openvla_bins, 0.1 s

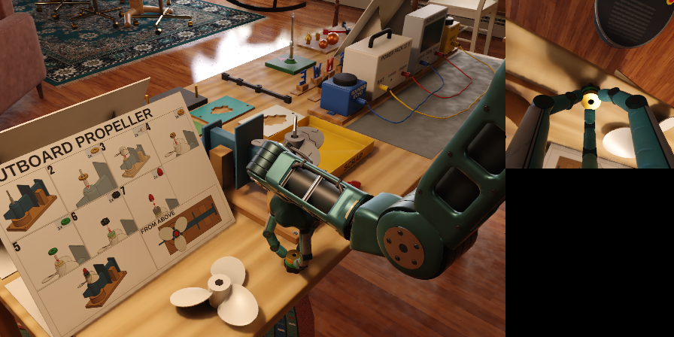R 79 161 916, 0 83 55, -69 40 -60, 26, tips 0 -20 152, 20 12 152, -18 10 152. Base. Camera 674, 0 -83 -55

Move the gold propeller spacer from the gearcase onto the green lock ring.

128 129 129 128 128 128 19 128 125 129 130 130 129 125 129 129 128 128 128
